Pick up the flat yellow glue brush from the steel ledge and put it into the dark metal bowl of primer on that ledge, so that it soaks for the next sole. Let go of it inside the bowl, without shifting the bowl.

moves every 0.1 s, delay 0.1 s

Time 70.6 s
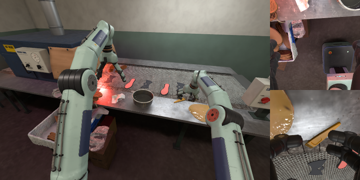C534 R609652434501595532408488537046t500465659i515534660m485534660e591589325 L460589414500600500597500476152t500592677i515409678m485409678e453549331

hold
R501501507502499497500
R503503515505498494500
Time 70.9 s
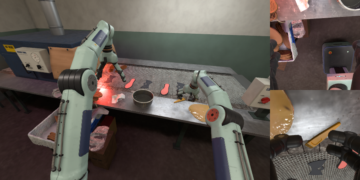C534 R610652434501595532408489537046t500465659i515534660m485534660e591590325 L460589414500600500597500476152t500592677i515409678m485409678e453549331

R503505523508498491500
R504506530510497488500
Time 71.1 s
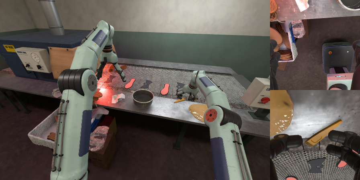C534 R610653438506593536407492535046t500465659i515534660m485534660e589591326 L460589414500600500597500476152t500592677i515409678m485409678e453549331

R504508534512496487500
R505511535513496487500
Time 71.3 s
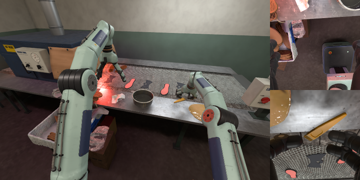C534 R611655445513589543405498532046t500465659i515534660m485534660e587594328 L460589414500600500597500476152t500592677i515409678m485409678e453549331

R505513531512497488500
R504514527510497489500
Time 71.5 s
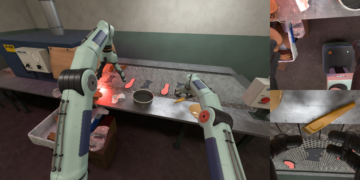C534 R613657452519584551405504530046t500465659i515534660m485534660e585598329 L460589414500600500597500476152t500592677i515409678m485409678e453549331

R502515517
R501515507
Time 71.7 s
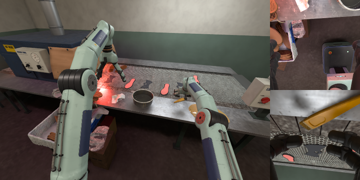C534 R613660457524579556405509528046t500465659i515534660m485534660e584601331 L460589414500600500597500476152t500592677i515409678m485409678e453549331

R501511501
R501508500501500499500
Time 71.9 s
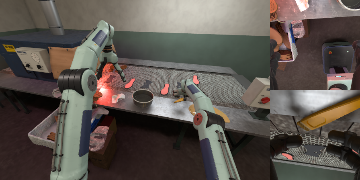C534 R614663458524579557405509528046t500465659i515534660m485534660e584602331 L460589414500600500597500476152t500592677i515409678m485409678e453549331

R502504498
R502501495
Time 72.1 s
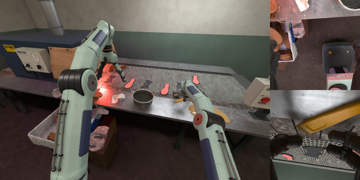C534 R614665458525578557405510528046t500465659i515534660m485534660e584601330 L460589414500600500597500476152t500592677i515409678m485409678e453549331

R501499492
R501498490
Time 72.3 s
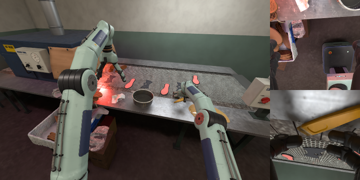C534 R615665457525578557405510529046t500465659i515534660m485534660e585597329 L460589414500600500597500476152t500592677i515409678m485409678e453549331

R501500487498500501500
R502501483497500501500
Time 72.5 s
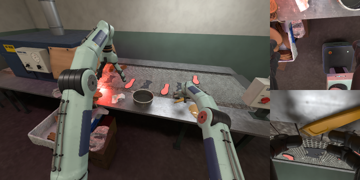C534 R615665454525578557405510528046t500465659i515534660m485534660e587593327 L460589414500600500597500476152t500592677i515409678m485409678e453549331

R502501480496500501500
R501501478495500501500
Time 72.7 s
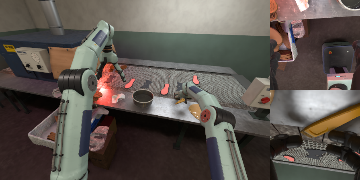C534 R615665451524580555405510528046t500465659i515534660m485534660e588589325 L460589414500600500597500476152t500592677i515409678m485409678e453549331

R499501477494500502500
R497501477494500502500
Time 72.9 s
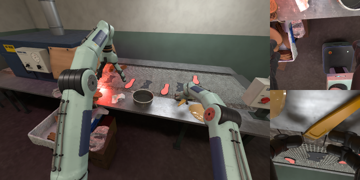C534 R615665446524582552404510528046t500465659i515534660m485534660e589584323 L460589414500600500597500476152t500592677i515409678m485409678e453549331

R495501477494500501500
R494501478494500501500
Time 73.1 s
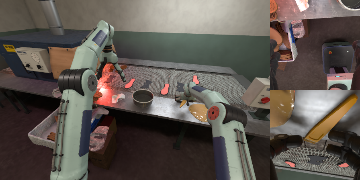C534 R614665441523584549404510527046t500465659i515534660m485534660e589581321 L460589414500600500597500476152t500592677i515409678m485409678e453549331

R495500481494500501500
R497500483495500501500
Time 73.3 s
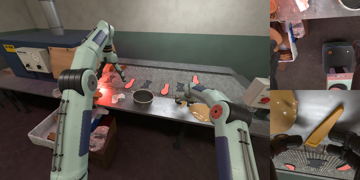C534 R613666436522586546404511527046t500465659i515534660m485534660e590578320 L460589414500600500597500476152t500592677i515409678m485409678e453549331

R498500487496500501500
R498499490
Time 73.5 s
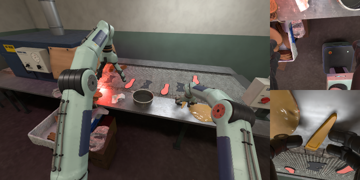C534 R612666433522588543404511526046t500465659i515534660m485534660e590576319 L460589414500600500597500476152t500592677i515409678m485409678e453549331

R499494496
R499488501499501501500
